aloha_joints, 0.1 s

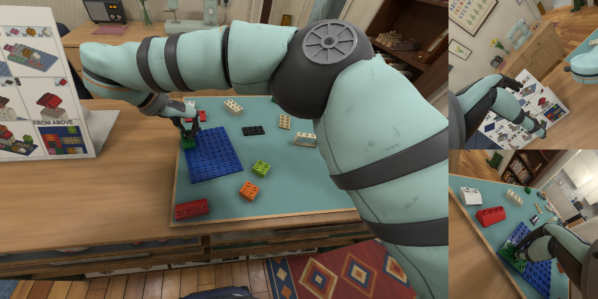R joints 133 15 -100 63 -130 138 -85, 561 26 40, 0 0 -100, 18 -98 0, 0, tips 14 37 105, 18 52 106, 3 42 105. L joints 132 84 -55 96 145 -135 94, 504 278 332, 0 0 -100, -100 0 0, 81, tips 13 10 103, 18 -89 104, 3 -90 105. Torso joints 105. Base. Head -9 32. Camera 252 -11 345, 62 -13 -77, -14 -99 5
[2.295, 1.467, -0.961, 1.668, 2.534, -2.364, 1.641, 1.00, 0.013, 0.010, 0.103, 0.018, -0.089, 0.104, 0.003, -0.090, 0.105, 2.316, 0.267, -1.748, 1.106, -2.266, 2.414, -1.489, 0.00, 0.014, 0.037, 0.105, 0.018, 0.052, 0.106, 0.003, 0.042, 0.105, 0.105, 0.000, 0.000, 0.000, -0.149, 0.551]

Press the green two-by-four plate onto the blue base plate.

[2.295, 1.467, -0.961, 1.668, 2.534, -2.364, 1.640, 1.00, 0.013, 0.010, 0.103, 0.018, -0.089, 0.104, 0.003, -0.090, 0.105, 2.310, 0.266, -1.748, 1.106, -2.267, 2.409, -1.484, 0.00, 0.013, 0.037, 0.104, 0.018, 0.046, 0.106, 0.003, 0.042, 0.105, 0.105, 0.000, 0.000, 0.000, -0.149, 0.551]
